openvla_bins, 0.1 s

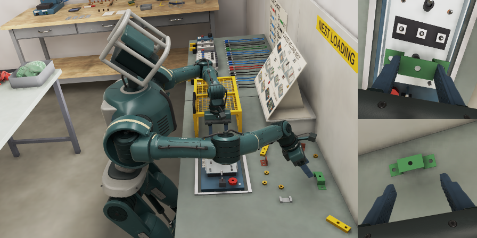R 491 186 1333, 60 70 37, -10 53 -84, 69. L 174 80 1519, 9 92 37, -99 6 10, 52. Base. Camera 986, -11 -84 -52

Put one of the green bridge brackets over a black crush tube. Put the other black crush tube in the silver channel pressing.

134 132 131 128 128 128 159 128 131 129 128 128 128 97 128 128 128
